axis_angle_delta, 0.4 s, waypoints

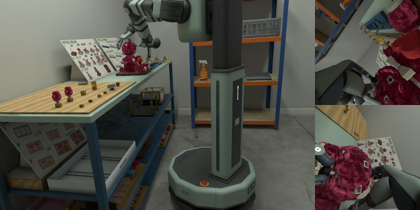R 691 14 967, 20 -4 -98, 22 98 0, 81, tips 12 -10 103, 18 89 104, 4 89 105, -11 90 102. L 595 -23 981, 93 37 1, -37 93 -3, 3, tips 14 -27 104, 14 -49 106, 5 -37 57, -8 -35 50. Base. Camera -676 1108 1026, 67 -68 -28, -72 -69 -7

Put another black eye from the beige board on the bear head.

right position: 0.0 0.0 0.0; thumb: 0.0 0.1 0.0; index: 0.0 0.1 0.0; middle: 0.0 0.0 0.0; ring: 0.0 0.0 0.0
left position: 0.4 0.2 -0.1; gripper: 0.0; thumb: 0.0 -0.5 -0.1; index: 0.1 0.5 -0.1; middle: 0.0 0.0 -0.1; ring: 0.0 0.0 0.0
base: 0.0 0.0 0.0
